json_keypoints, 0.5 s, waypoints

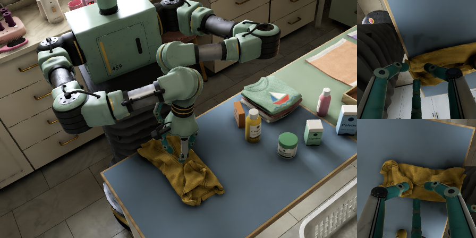R 492 1 929, 1 -19 -98, -97 23 -5, 38, tips 0 -27 147, 24 13 147, -24 14 146. L 332 48 900, 2 -17 -99, 92 38 -5, 37, tips 0 27 146, 23 -13 147, -23 -13 146. Base. Camera 1124 -199 1704, -68 23 -70, 43 89 -12
{"right": {"points": [490.9, 24.5, 1046.9, 520.4, -5.1, 930.7, 463.8, 8.0, 927.6], "thumb": [0.0, -26.9, 146.8], "index": [23.6, 13.4, 146.6], "middle": [-23.6, 13.6, 146.5]}, "left": {"points": [329.4, 68.0, 1018.5, 358.4, 59.0, 898.9, 305.5, 36.9, 901.5], "thumb": [0.0, 26.7, 146.4], "index": [23.3, -13.1, 146.7], "middle": [-23.1, -13.4, 146.3]}, "base": [0.0, 0.0, 0.000]}

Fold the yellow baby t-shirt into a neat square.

{"right": {"points": [389.4, -116.2, 1033.9, 414.6, -99.1, 914.2, 357.1, -92.3, 917.2], "thumb": [0.0, -27.0, 146.8], "index": [23.6, 13.6, 146.6], "middle": [-23.7, 13.7, 146.4]}, "left": {"points": [329.4, 67.1, 1018.6, 358.4, 58.3, 899.0, 305.4, 36.1, 901.6], "thumb": [0.0, 26.8, 146.3], "index": [23.5, -13.1, 146.6], "middle": [-23.2, -13.3, 146.2]}, "base": [0.0, -0.1, 0.000]}
